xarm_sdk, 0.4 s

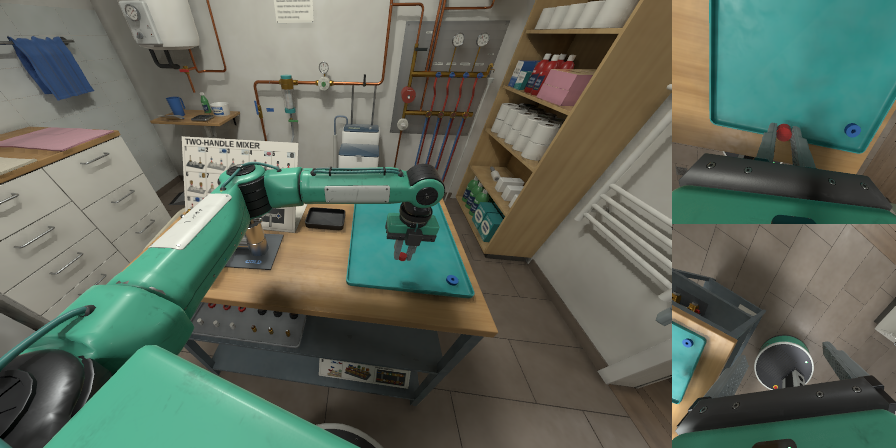R 420 -423 1041, 0 0 -100, -57 -82 0, 110. L 569 0 911, -1 1 -100, 27 -96 -1, 21. Base. Camera 134 27 1357, 71 27 -65, 35 -94 0
right.set_servo_cartesian([419.7, -422.6, 1040.6, -179.8, 0.0, -34.8])
right.set_gripper_position(850)
left.set_servo_cartesian([568.8, 0.1, 910.9, -179.5, 0.4, 15.6])
left.set_gripper_position(162)
base.move(0.0, 0.0, 0.0)

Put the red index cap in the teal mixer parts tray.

right.set_servo_cartesian([420.3, -422.4, 1041.5, -179.8, 0.0, -34.8])
left.set_servo_cartesian([573.7, -23.8, 858.6, -179.9, 0.2, 15.6])
left.set_gripper_position(118)
